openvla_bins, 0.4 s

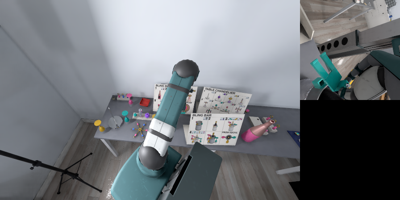R 203 83 867, -40 54 75, 6 83 -56, 5, tips 17 32 124, 17 59 125, 7 45 62. Base. Head -52 49. Camera 993, 0 -66 -75

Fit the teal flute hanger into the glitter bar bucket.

126 144 143 104 152 137 0 128 128 128 128 128 128 128 128 128 128 128 128 128 128
